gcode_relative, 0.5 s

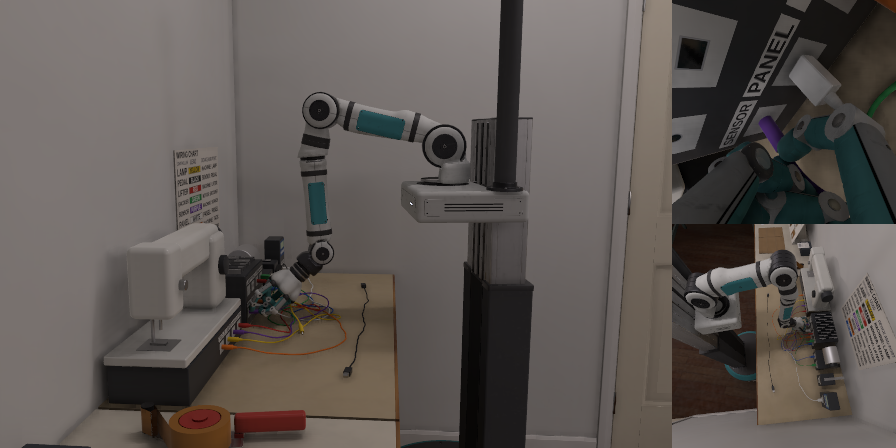R 588 -19 42, 72 12 -68, -64 49 -59, 24, tips 0 24 114, 7 -3 132, -15 -19 81, -8 8 134, -27 -9 147. Base. Camera 383 1657 561, -1 -99 -15, -100 1 0

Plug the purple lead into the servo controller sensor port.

G91 G1 X-5.0 Y0.2 Z0.3 A0.0 B0.0 C0.0 S22.5
M100 (index) 0.8 -0.1 1.4
M100 (middle) -2.5 -1.4 -9.0
M100 (ring) -3.8 2.8 2.4
